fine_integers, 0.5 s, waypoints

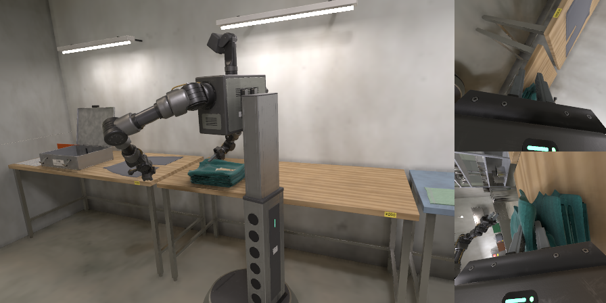R 553 -343 94, 22 86 -46, 10 -49 -87, 20. L 560 182 134, 52 -59 -61, 40 -46 79, 23. Base. Camera -857 1181 646, 62 -76 -23, -78 -62 -6
55298,-34277,9436,-20602,286,-2983,1992,56025,18209,13385,21164,7970,3973,2289,0,0,0

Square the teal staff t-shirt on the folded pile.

56118,-33921,9173,-20304,384,-3086,2592,56028,18215,13385,21162,7971,3973,2288,10,0,3
